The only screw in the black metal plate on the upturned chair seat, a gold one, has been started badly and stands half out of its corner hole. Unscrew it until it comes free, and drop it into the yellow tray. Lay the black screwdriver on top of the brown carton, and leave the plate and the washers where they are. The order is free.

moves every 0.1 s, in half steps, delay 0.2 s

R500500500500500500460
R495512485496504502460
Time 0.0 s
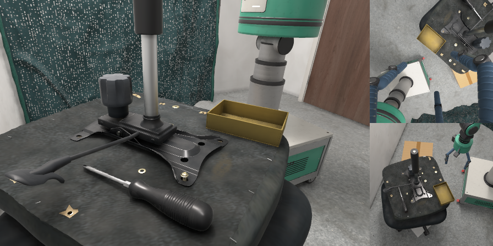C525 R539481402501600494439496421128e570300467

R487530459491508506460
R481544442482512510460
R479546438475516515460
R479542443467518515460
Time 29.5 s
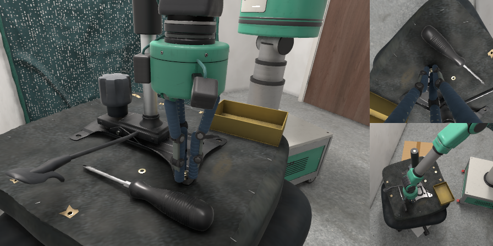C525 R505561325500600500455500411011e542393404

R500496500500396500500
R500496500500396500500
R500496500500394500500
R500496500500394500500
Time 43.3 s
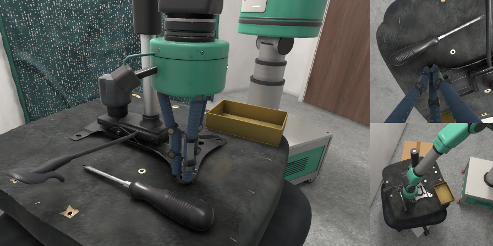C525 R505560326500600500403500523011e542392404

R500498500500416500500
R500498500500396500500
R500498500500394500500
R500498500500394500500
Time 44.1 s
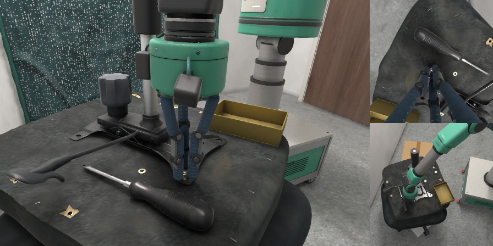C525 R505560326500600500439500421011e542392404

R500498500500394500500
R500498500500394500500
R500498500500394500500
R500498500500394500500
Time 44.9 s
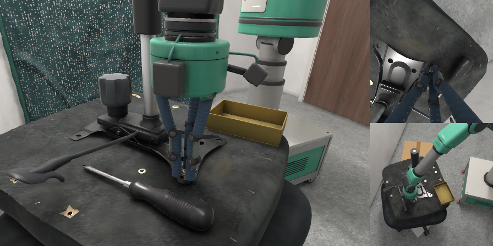C525 R505560326500600500576500435011e542392404

R500498500498394499500
R500498500500396500500
R500498500500396500500
R500498500500394500500
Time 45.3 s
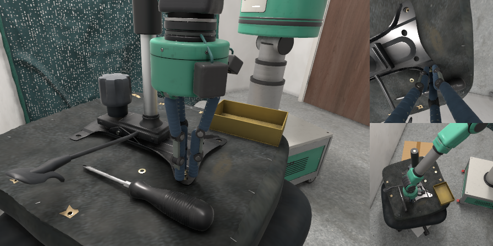C525 R505560326500600500600500496011e542392404

R500498500500394500500
R500498500500394500500
R500498500500396500500
R500498500500396500500
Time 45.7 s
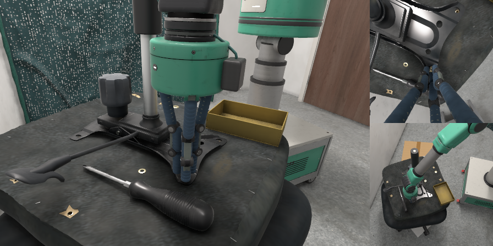C525 R505560326500600500569500572011e542392404

R500498500500394500500
R500498500500394500500
R500498500500394500500
R500498500500396500514
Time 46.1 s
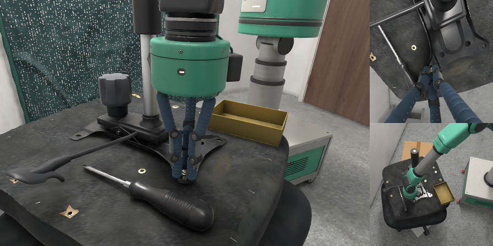C525 R505560326500600500500500600011e542392404

R500498500500394500508
R500498500500408500500
R500498500500446500500
R500498500500480500500
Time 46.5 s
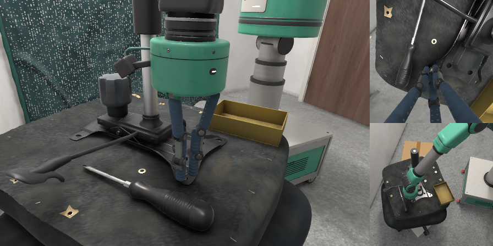C525 R505560326500600500432500573011e542392404

hold
hold
hold
hold
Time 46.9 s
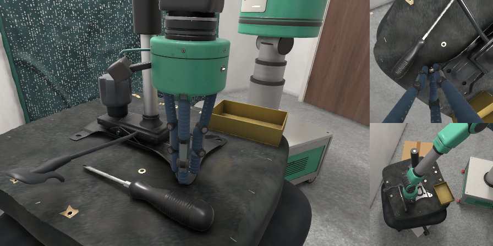C525 R505560325500600500421500562019e542392404

R500500500500542500500
R500500500500584500500
R500500500500604500500
R500498500500606500500
R500498500500606500500
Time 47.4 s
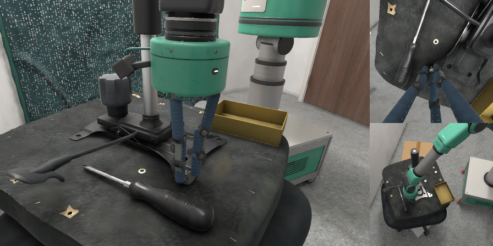C525 R505560325500600500458500591019e542392404

R500498500500606500500
R500500500500608500500
R500500500500610500500
R500500500500610500500
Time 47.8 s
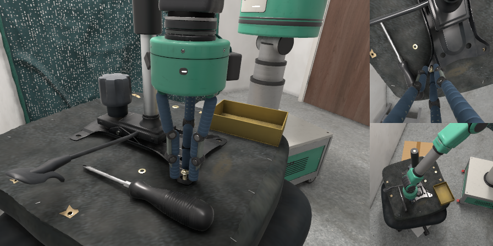C525 R505560325500600500533500594019e542392404

R500498500500608500500
R500498500500610500500
R500498500500610500500
R500500500500608500500
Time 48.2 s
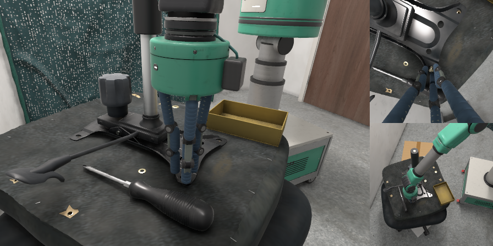C525 R505560325500600500590500543019e542392404

R500500500500606500500
R500500500500606500500
R500498500500604500500
R500500500500604500500
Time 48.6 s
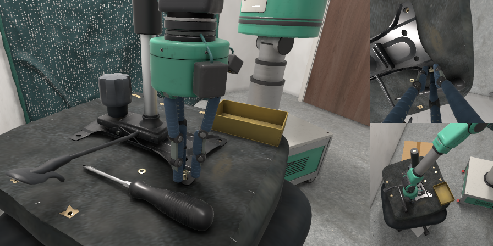C525 R505560325500600501597500477019e542392404

R500500500499604502500
R500500500499604502500
R500498500500604500500
R499498502500604500500
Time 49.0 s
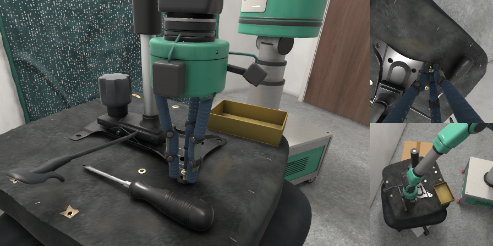C525 R505560325500600500547500412019e542392404

R500500500500604500500
R502498501500604500500
R500500500500606500500
R500498500500606500500
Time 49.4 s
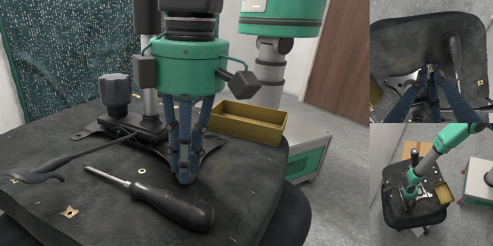C525 R505560325500600500475500403019e542392404

R500500500500604500481
R500500500500602500500
R500500500500602500500
R500498500500570500500
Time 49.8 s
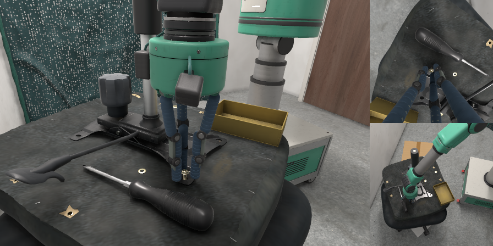C525 R505560325500600500415500447019e542392404

R500498500499530502500
R500498500
R500498500500500500500
hold
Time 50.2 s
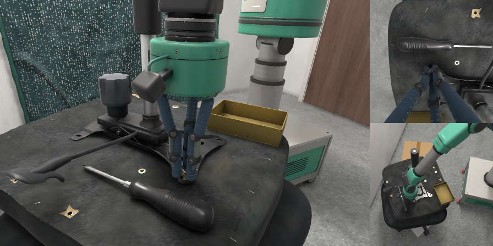C525 R505560326500600500403500476011e542392404

hold
R500498500500458500500
R500498500500418500500
R500498500500398500500
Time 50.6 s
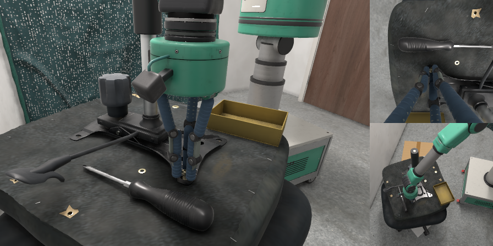C525 R505560326500600500404500474011e542392404

R500498500500396500500
R500498500500396500500
R500498500500396500500
R500498500500396500500
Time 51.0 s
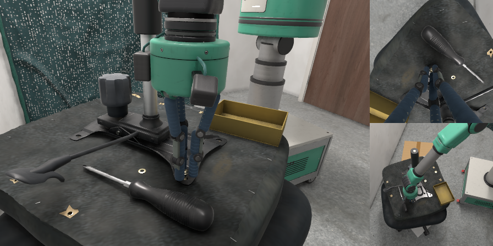C525 R505560326500600500454500411011e542392404

R500498500500396500500
R500498500500396500500
R500498500500394500500
R500498500500394500500
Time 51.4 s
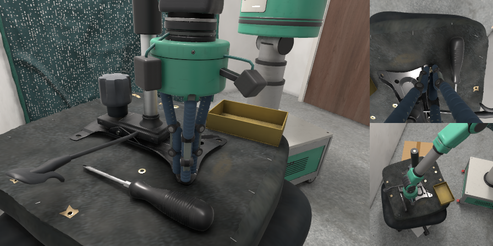C525 R505560326500600500526500403011e542392404

R500498500500396500500
R500498500500396500500
R500498500500394500500
R500498500500394500500
